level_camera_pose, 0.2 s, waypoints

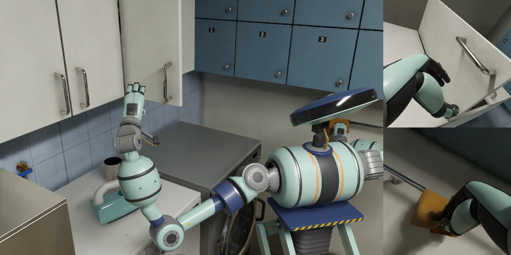R 807 784 1788, 30 49 82, 18 -87 45, 5, tips 15 39 123, 21 58 126, 4 61 126, -14 62 123. L -170 383 1139, 1 18 98, -1 98 -18, 49, tips 15 -15 124, 21 -79 125, 4 -80 125, -12 -80 121. Camera 1716, 0 39 92, 100 0 0
R702696697530549582518413545005t500500500i500500500m500500500r500500500 L458596535501518598499598482049t500500500i500500500m500500500r500500500

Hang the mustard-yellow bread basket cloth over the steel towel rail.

R702697697530548582518412545047t501475501i499521499m500514499r501512498 L458596535501518598499598482048
